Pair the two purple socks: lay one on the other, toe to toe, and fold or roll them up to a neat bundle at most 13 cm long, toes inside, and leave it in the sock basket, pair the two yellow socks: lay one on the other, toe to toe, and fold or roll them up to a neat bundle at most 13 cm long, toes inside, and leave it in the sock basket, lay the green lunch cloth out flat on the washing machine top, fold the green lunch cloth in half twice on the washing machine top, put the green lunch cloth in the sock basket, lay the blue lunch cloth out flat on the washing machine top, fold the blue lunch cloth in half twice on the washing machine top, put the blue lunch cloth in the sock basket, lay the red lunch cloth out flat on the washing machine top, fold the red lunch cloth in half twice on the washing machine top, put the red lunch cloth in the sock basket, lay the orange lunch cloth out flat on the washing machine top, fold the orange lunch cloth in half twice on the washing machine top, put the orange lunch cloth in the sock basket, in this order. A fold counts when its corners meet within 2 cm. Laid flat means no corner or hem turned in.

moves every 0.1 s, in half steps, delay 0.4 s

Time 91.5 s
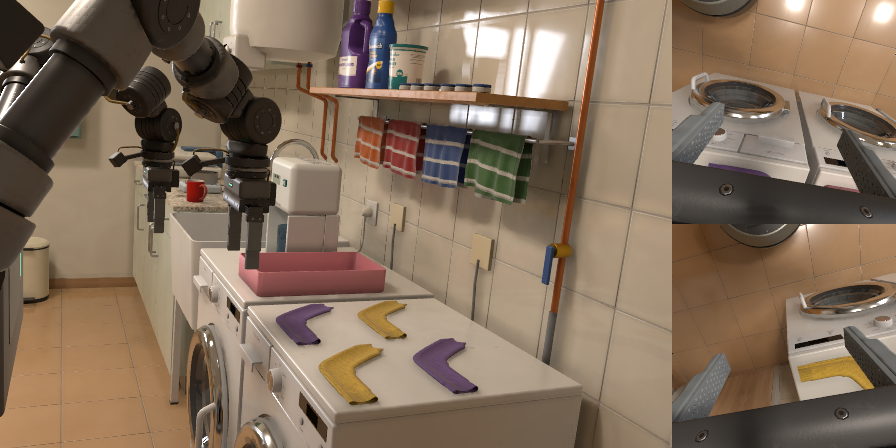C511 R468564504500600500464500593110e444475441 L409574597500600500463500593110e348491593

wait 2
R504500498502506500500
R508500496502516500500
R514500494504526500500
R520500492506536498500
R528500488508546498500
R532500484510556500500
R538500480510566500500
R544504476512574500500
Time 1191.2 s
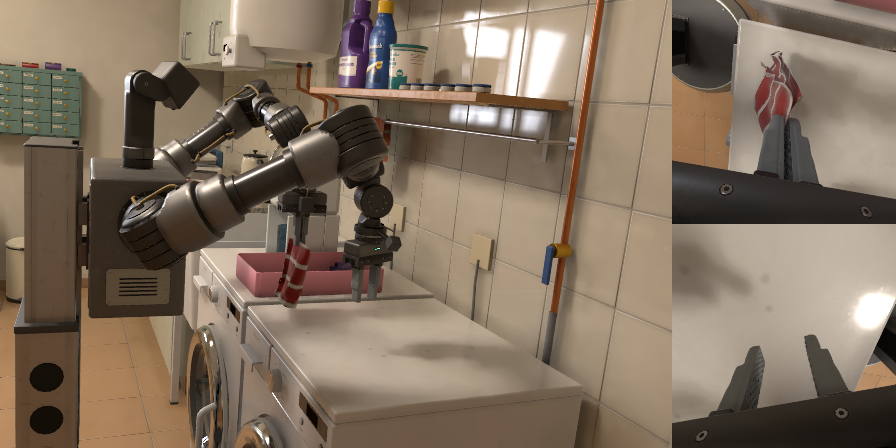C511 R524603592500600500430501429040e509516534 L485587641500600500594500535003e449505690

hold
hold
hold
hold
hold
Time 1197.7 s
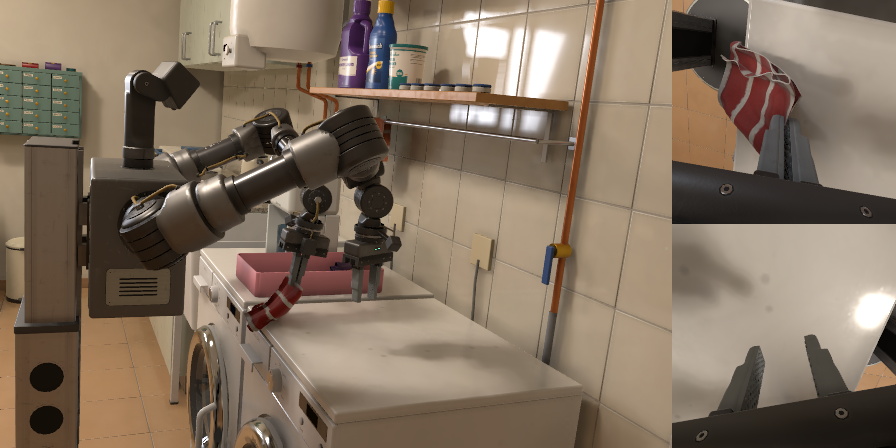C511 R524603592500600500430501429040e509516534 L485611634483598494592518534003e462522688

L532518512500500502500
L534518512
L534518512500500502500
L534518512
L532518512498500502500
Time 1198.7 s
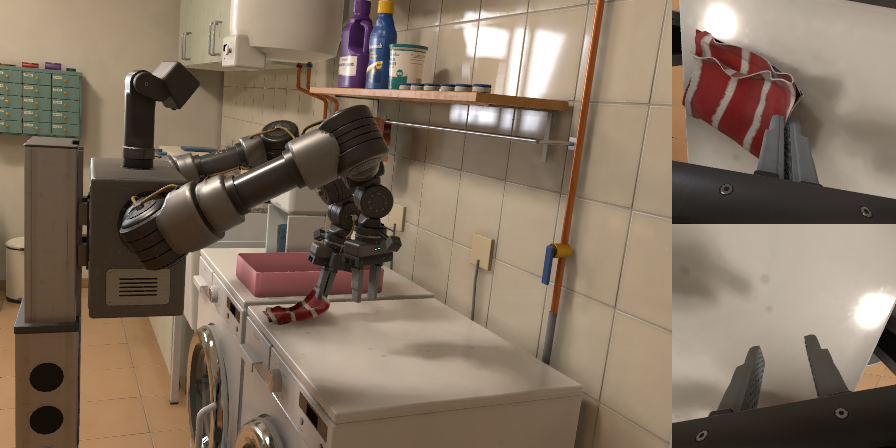C511 R524603592500600500430501429040e509516534 L503620640479598492592522533003e468531681

L524518510498500502500
L522518510
L520516508
L514512504
L510508502
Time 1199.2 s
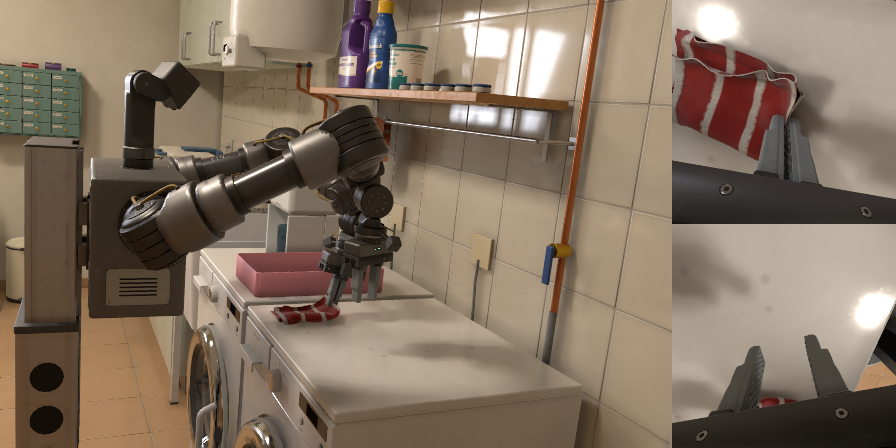C511 R524603592500600500430501429040e509516534 L509625643478597492591524533003e471535676

hold
hold
hold
L500498502500500500510
L502498502500500500511
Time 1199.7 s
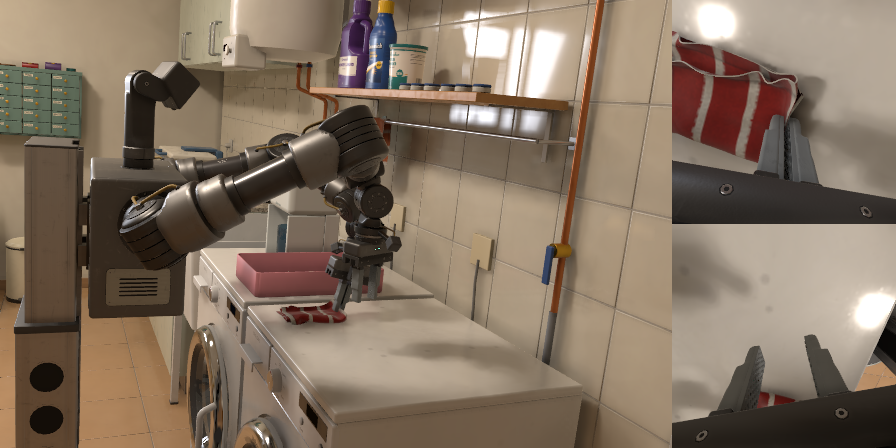C511 R524603592500600500430501429040e509516534 L512628644477597492591524533003e473538674

L506498502
L506498502502500498507
L506498502
L508498502500500496507e498490498
L506496502500500496500e498490500
L504494504
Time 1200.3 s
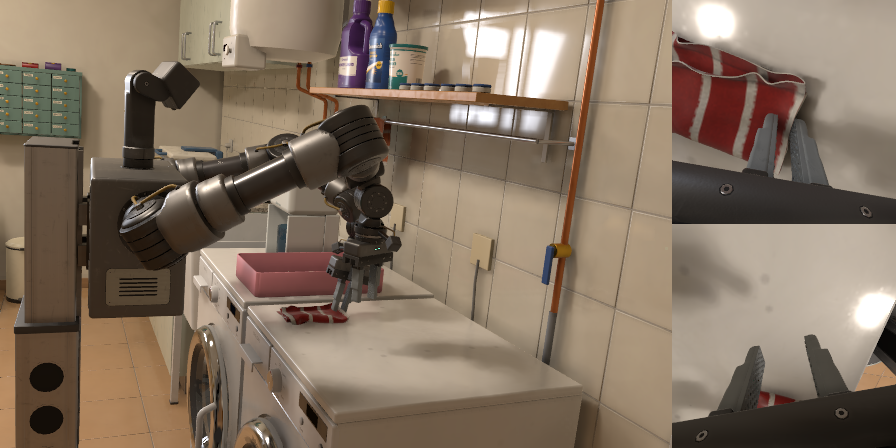C511 R524603592500600500430501429040e509516534 L513628644478597492591524533021e473538673

L502492502502500496500
L502490500502500494503
L500484500502500494500
L498480500502500492500
L498478500504500492500
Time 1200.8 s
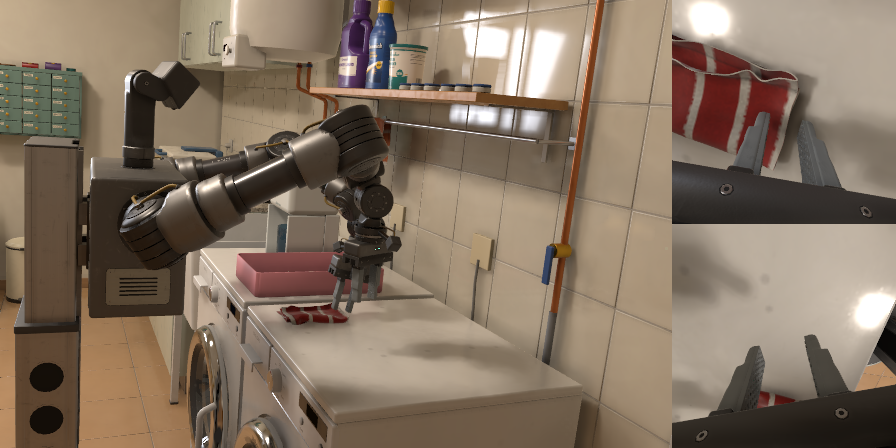C511 R524603592500600500430501429040e509516534 L515627645480598493592521534028e472536673

L498478498504500492503
L496480498504500492500
L494484498502500494500
L494488500502502494500
L492490502500506494500
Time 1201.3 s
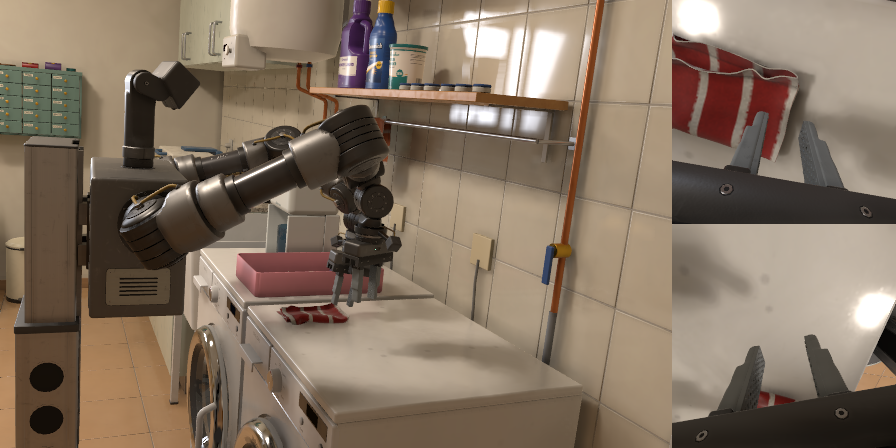C511 R524603592500600500430500429040e509516534 L515623645487599495593514534034e470532676

L488492502500514494500
L486492500500520496500
L482492502502526496500
L480492502500532494500
L478492504500536494500
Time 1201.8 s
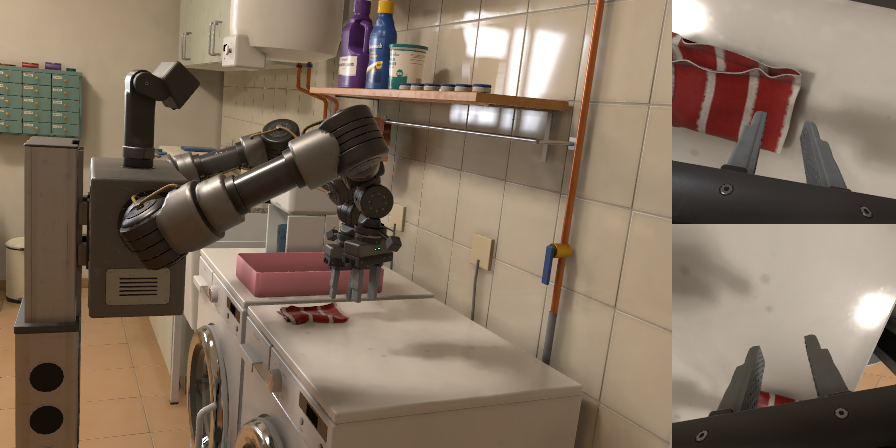C511 R524603592500600500430500429040e509516534 L513619645492600497595508531034e468528680

L476494504500538496500
L476494504500538496500e484476512
L474494504500540496500
L474494502500540496500
L476496502500540496500
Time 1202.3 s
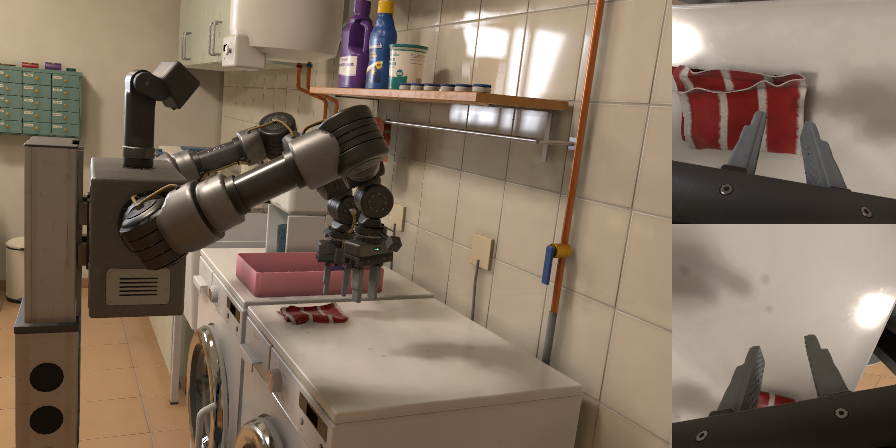C511 R524603592500600500430501429040e509516534 L508617645497600499600504505034e465524683

L478498502500536498500
L480498502500534500500
L480500498500534500500
L480502498500534500500
L480504498500532500500
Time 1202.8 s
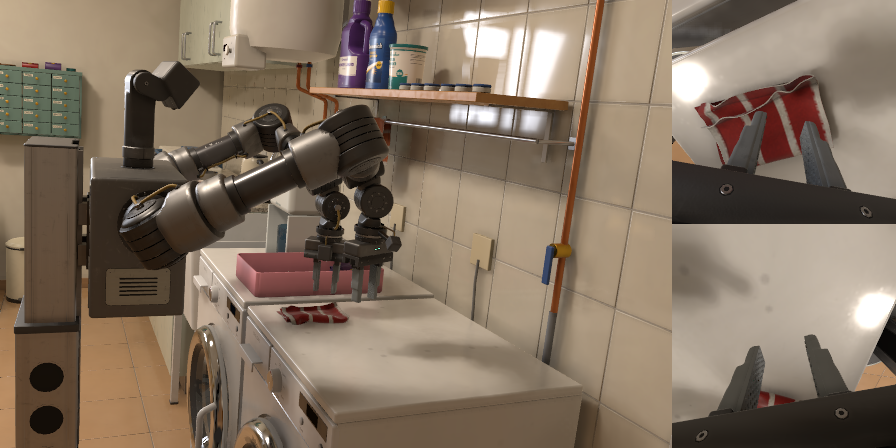C511 R524603592500600500430501429040e509516534 L502616646500600500596500471034e461519686

L480504498500534500503e494488498
L480506496500536500500
L480508496500536500500
L480508496500536500500
L480508498500536500500
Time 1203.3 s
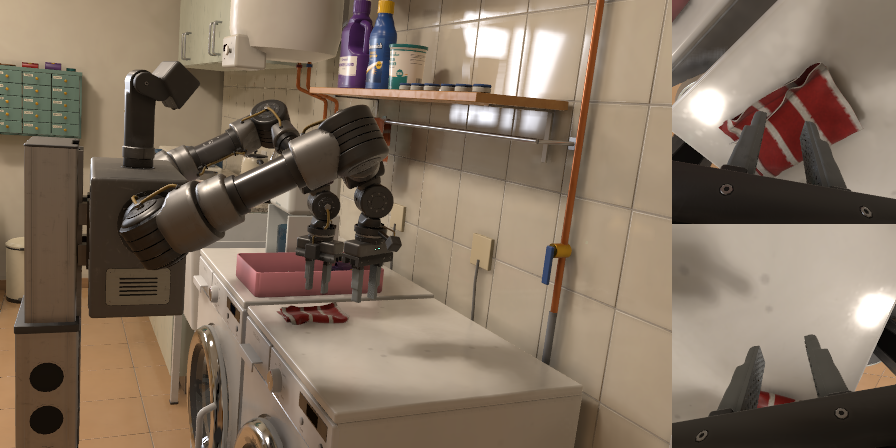C511 R524603592500600500430501429040e509516534 L497617646500600500583500444034e460517687

L480508498500534500500
L482510496500532500500
L482508496500530500500
L484508496500526500503
L488506498500522500500
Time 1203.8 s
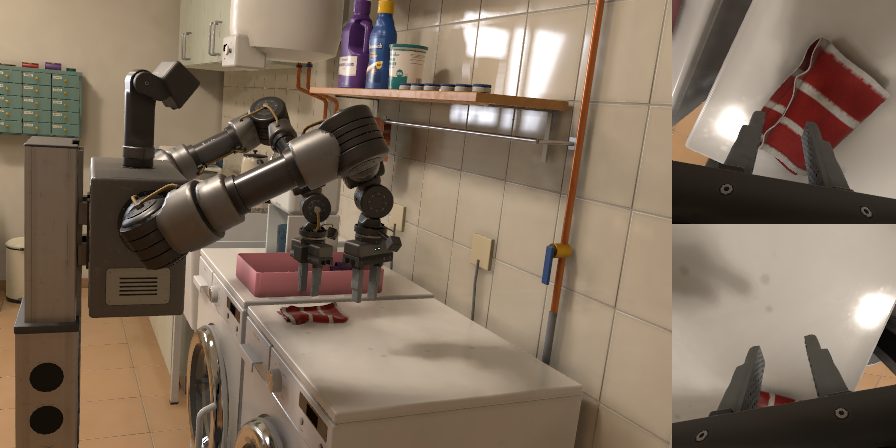C511 R524603592500600500430500429040e509516534 L492619645500600500561500421037e459516687

L490506498500518500500
L492504500500514500500e498496494
L494504500500510500500
hold
hold
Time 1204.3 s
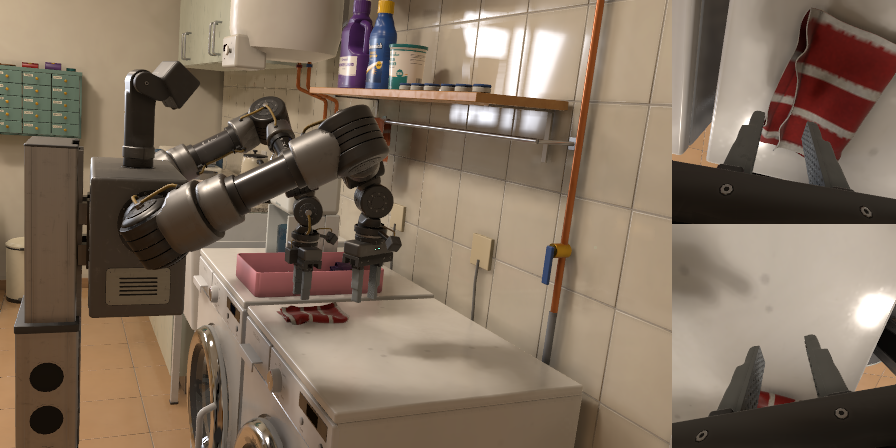C511 R524603592500600500430501429040e509516534 L488621644500600500541500409040e459516687

hold
L498500494500500500497
L492500486
L486502476
L484504470500500500496
L482508466500502500500
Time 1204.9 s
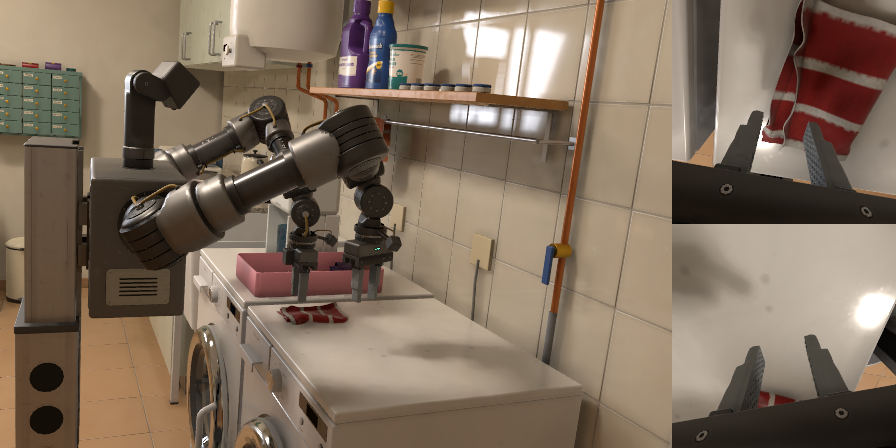C511 R524603592500600500430501429040e509516534 L487621644500600500536500407040e459515687

L480508468
L484508474
L490508482
L494510490
L496510496500502500497
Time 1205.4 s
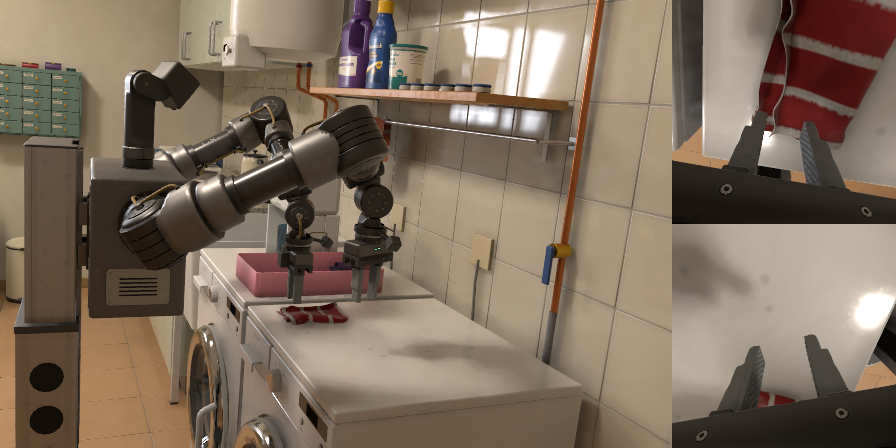C511 R524603592500600500430500429040e509516534 L484622638500600500535500406033e461516682

L498512502
L500512502
L500512504
L498510504
L498508504
